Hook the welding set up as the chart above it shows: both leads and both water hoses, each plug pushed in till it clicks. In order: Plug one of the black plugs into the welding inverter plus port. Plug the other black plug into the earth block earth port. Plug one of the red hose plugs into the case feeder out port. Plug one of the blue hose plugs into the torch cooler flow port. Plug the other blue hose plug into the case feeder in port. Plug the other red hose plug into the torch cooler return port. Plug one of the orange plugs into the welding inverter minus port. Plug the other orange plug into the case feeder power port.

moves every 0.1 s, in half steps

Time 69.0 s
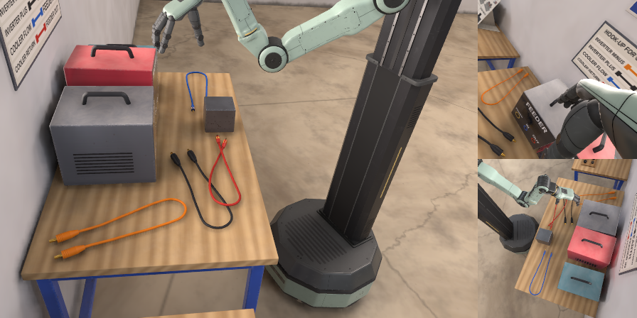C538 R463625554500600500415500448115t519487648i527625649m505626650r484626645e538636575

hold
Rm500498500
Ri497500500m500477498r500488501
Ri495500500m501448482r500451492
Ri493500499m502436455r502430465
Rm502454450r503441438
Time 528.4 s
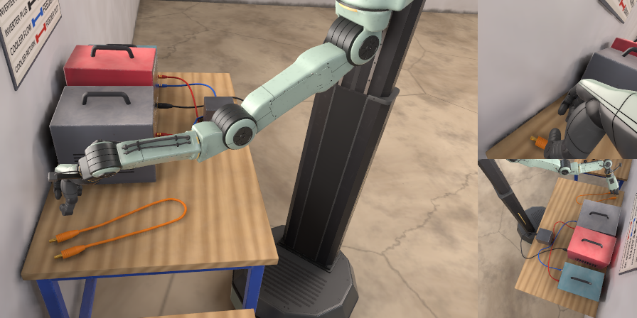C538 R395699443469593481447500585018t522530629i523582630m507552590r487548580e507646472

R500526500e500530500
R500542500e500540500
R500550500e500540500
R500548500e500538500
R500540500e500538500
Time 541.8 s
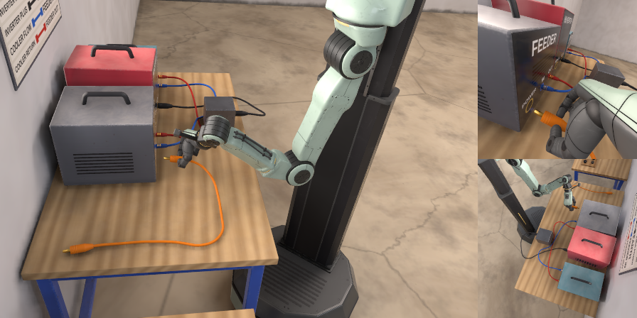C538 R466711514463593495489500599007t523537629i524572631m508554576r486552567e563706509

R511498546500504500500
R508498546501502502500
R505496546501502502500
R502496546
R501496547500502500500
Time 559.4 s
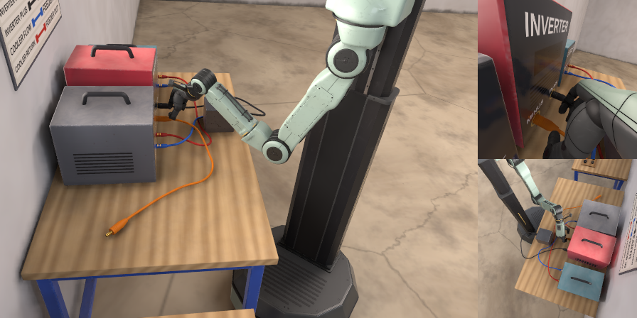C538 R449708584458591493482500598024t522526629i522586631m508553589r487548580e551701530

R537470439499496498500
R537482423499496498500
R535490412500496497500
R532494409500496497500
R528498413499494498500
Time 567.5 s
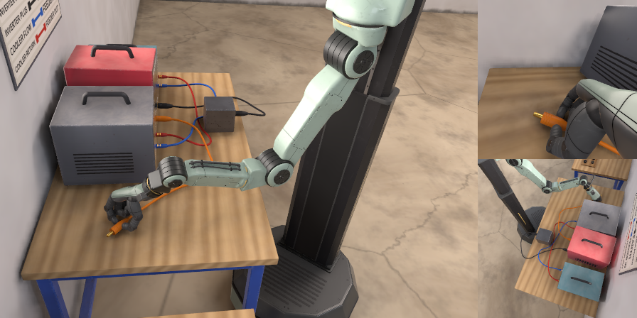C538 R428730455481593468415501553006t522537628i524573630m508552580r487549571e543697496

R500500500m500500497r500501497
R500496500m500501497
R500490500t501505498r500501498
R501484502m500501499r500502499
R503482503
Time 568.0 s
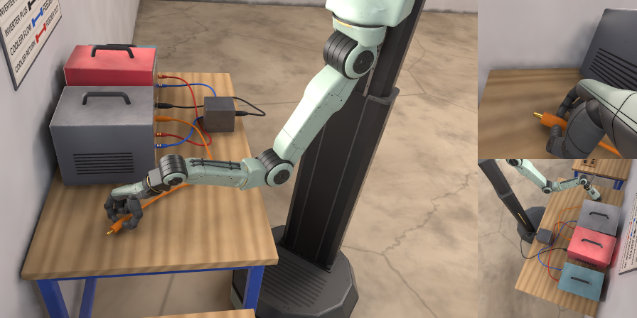C538 R428728455481593468415501553007t523537628i524573631m508553576r486552568e543697496

R502482506
R502482506t500506498i501494497
Rt500507498i501493497
R500496500t501508497i502492496
Rt501509496i502491495
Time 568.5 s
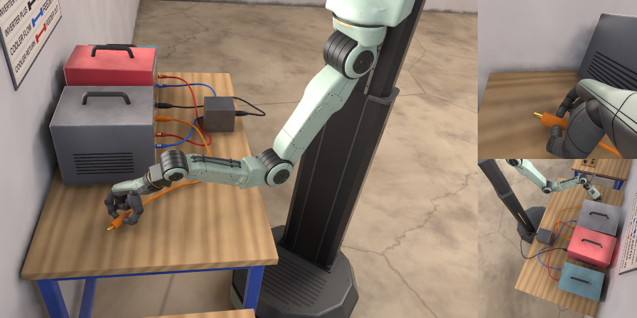C538 R429725456481593468415501553007t522537629i524573631m508554576r487552568e543697496

Rt501510496i502489495
R501498502t501511495
R507496508500502500500
R515494514500504500500i502489494
R522492523500508500500
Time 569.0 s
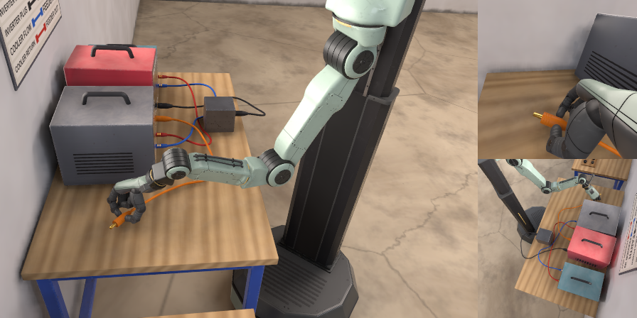C538 R431724458480593468417501555007t523537629i524573631m508554576r487552568e544698497

R528488529500510500500
R530486529501510502500
R530488529501510502500
R529490531502510499500
R529490533502510499500
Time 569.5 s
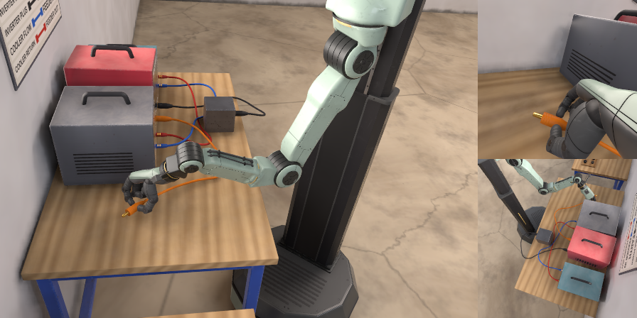C538 R439721467476593471423500563007t523537629i525573631m508554576r487552568e551701500

R530492532500512500500
R532494534500512500500
R532496534500512500500
R530496532500516500500
R530496532500518500500
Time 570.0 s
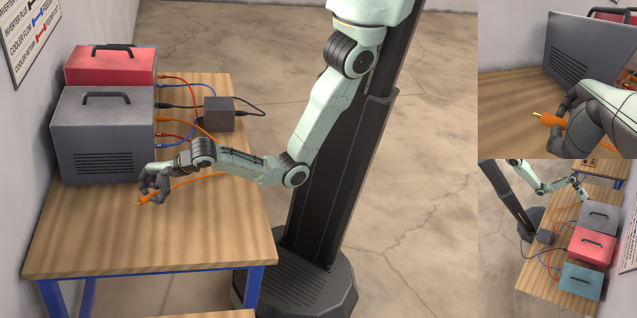C538 R448720476472592474432500573007t522537629i525573631m508554576r487552568e558704504

R530496532500518500500
R529496533502518499500
R529496533502518499500
R529498533500518500500
R527498535500518500500
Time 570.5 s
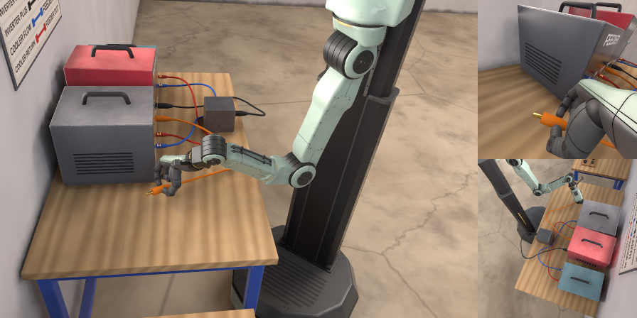C538 R455719485468592478444500583007t522537629i525573631m508554576r487552568e564706506

R526498533500518500500
R526500533500518500500
R524500537500516500500
R521498540500516500500
R520500541500516500500
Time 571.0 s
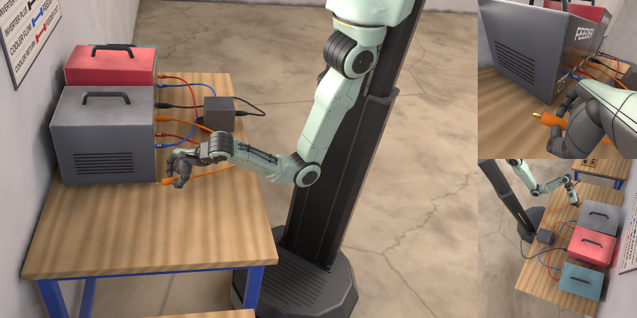C538 R462718497464592483460501592007t522537629i525573631m508554576r487552568e569707509

R517500544501518502500
R514500544501518502500
R509500545500516500500
R504500544500516500500
R497500542500514500500t502511496
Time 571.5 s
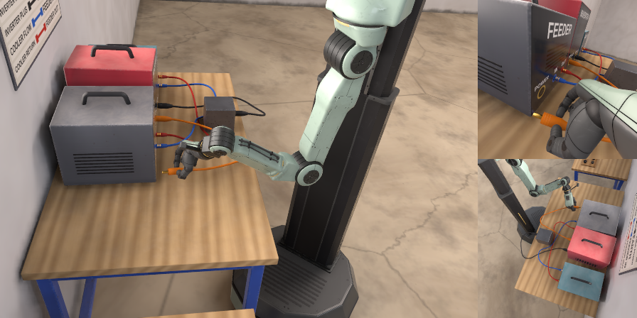C538 R465719509461591489475501597007t522537629i525573631m508554576r487552568e571707511

R493502541500512500500
R491502539502512499500
R490502538503510500500
R489504536501508502500
R489502528500506500500
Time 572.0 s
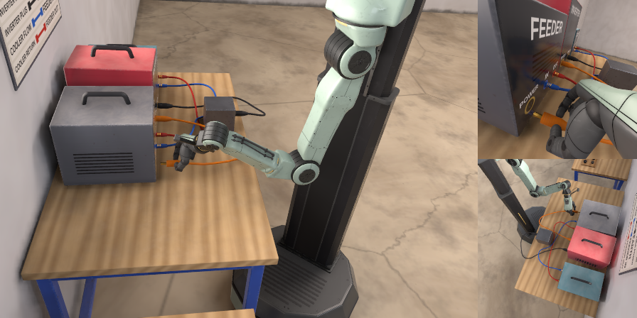C538 R462720520460591493484500599006t523538629i525573631m508554576r487552568e569707512

R492500518500506500500
R495500510
hold
hold
hold
R496496498502502499500
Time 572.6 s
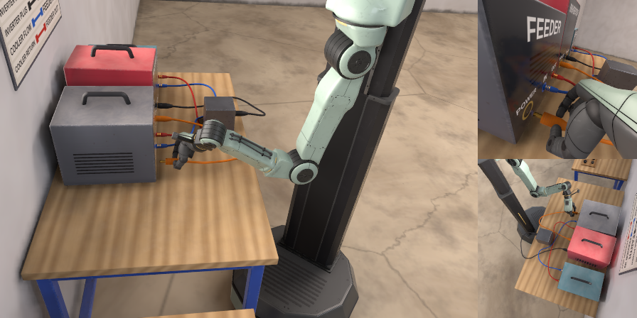C538 R461720522460591494486500599006t523538629i525573631m508554576r487552568e568707512

R492494497502502496500
R490496498502502496500
R492496499500504497500
R493496498
R496498498500500497500
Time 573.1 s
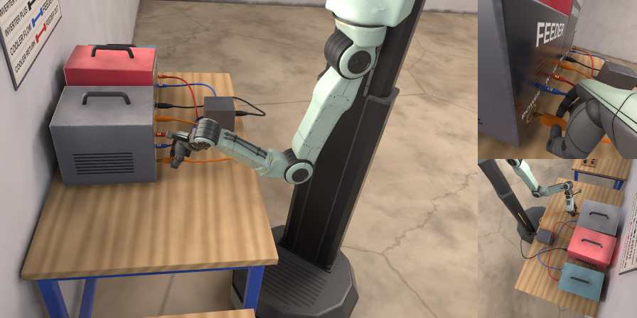C538 R459719522462592496488500599006t523538629i525573631m508554576r487552568e563706511

R500498500
hold
hold
hold
hold
R497498500
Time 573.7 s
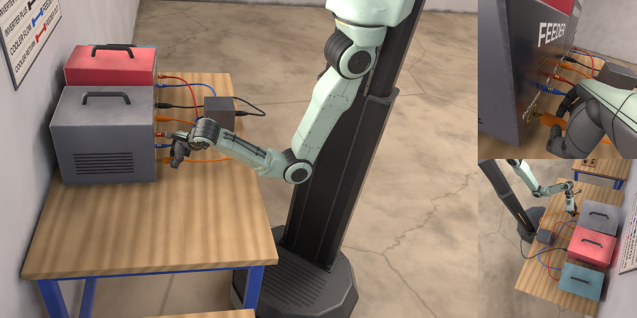C538 R459718522463593496488500599006t523538629i525573631m508554576r487552568e562706511

R496498498
R496500498
hold
R497500500
R496498498
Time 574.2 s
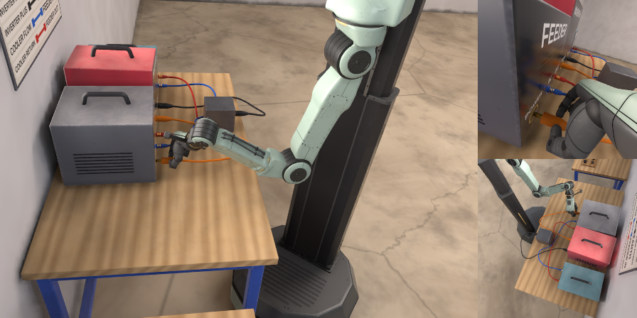C538 R457718521463593496488500599006t523538629i525573631m508554576r487552568e562706511

R496498498
hold
R500500500
hold
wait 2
Rt503511496
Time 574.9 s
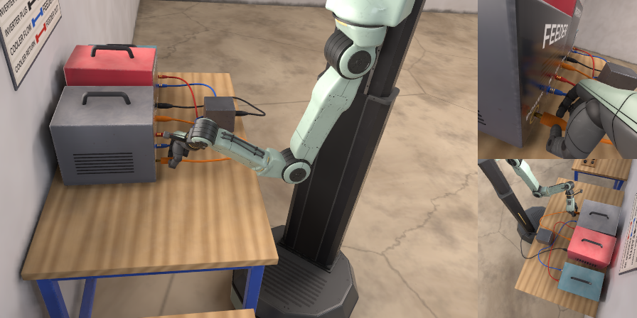C538 R457718521463593496488500599006t523538629i525573631m508554576r487552568e561706511

hold
Rt501512494i502488494
R497498500t501516492i502484492
R494496500i502484491
R493498498t501517492i503483491
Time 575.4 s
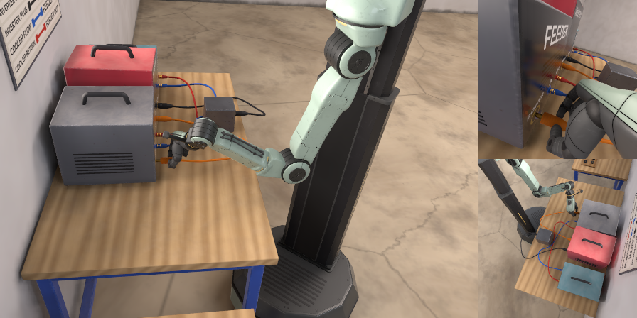C538 R457718521463593496488500599006t522538629i524573631m508554576r487552568e560705511

R493500498
R492498499
R492498499
hold
R493498495
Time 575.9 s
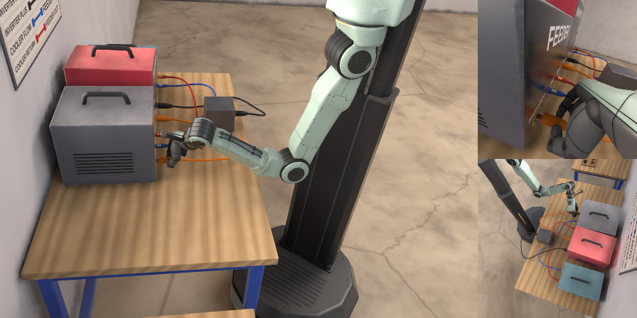C538 R456718522463593496488500599006t522538629i524573632m508554576r487552568e559705510

R493498495
R493500498
hold
R493498498
hold
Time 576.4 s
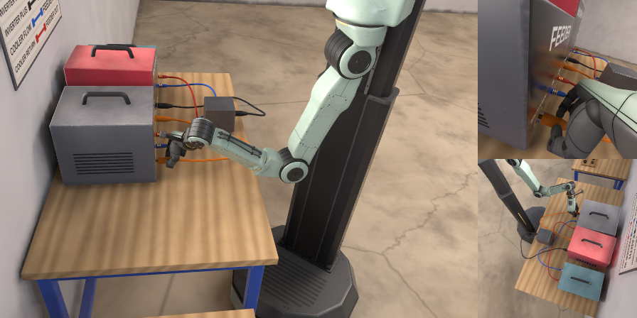C538 R455718521463593496488500599006t522538629i524573632m508554576r487552568e559705510

R493498498
hold
hold
R495500497t502518491i503481489
R490498495t503521489i504478487
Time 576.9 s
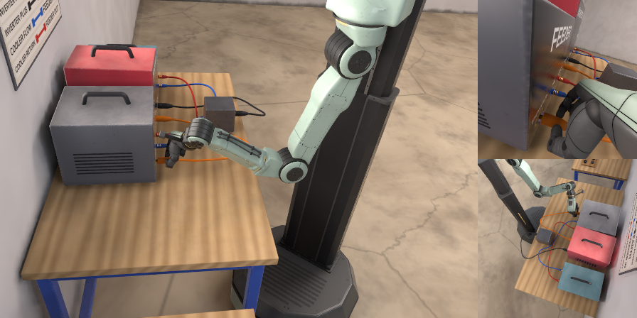C538 R454718521463593496488500599006t521538629i524573632m508554576r487552568e558705510

R488496492t503522488i504478486
R485498492
R485500495
R485498495
R485498495
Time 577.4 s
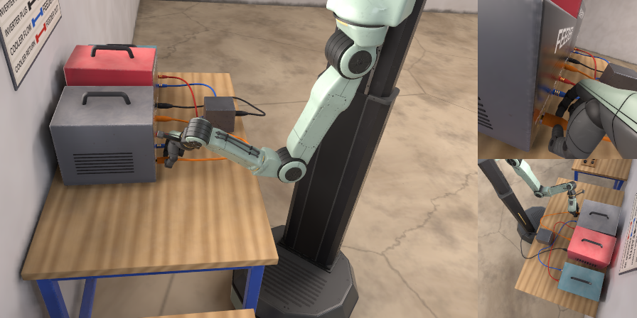C538 R453718521463593496489500599005t520539629i525573632m508554576r487552568e557704510

R483498496
R483498496
R482498494498500501500
R480498496
hold
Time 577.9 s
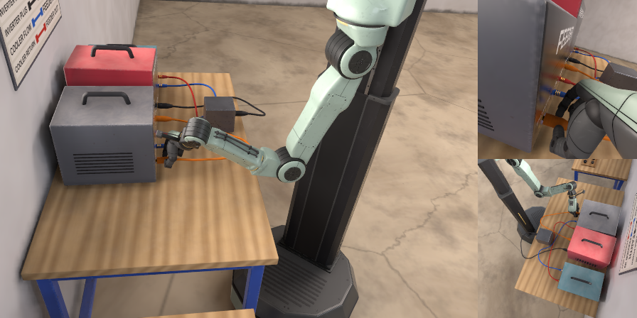C538 R453718521463593496489500599005t518539628i526573631m508554576r487552568e556704510

R482498494501498502500
R482500494
R480500496
hold
R482498494
